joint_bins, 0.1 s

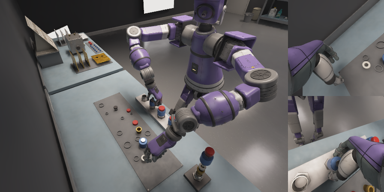R joints 104 27 -118 107 98 -52 -50, 350 -45 81, 18 -29 -94, -52 78 -34, 47, tips 15 15 125, 24 78 125, 6 78 125, -10 40 66. L joints 112 53 -119 81 84 -34 24, 591 310 162, 0 0 -100, -98 17 0, 50, tips 15 -14 125, 24 -79 126, 6 -79 126, -10 -40 66. Torso joints 518. Base. Camera 814 573 789, -41 -64 -65, -83 55 -2

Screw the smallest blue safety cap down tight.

129 124 128 126 133 117 86 127 128 128 128 128 128 128 128 128 128 128 128 128 130 129 128 129 127 127 128 132 128 128 128 128 128 128 128 128 128 128 128 128 127 128 128 128
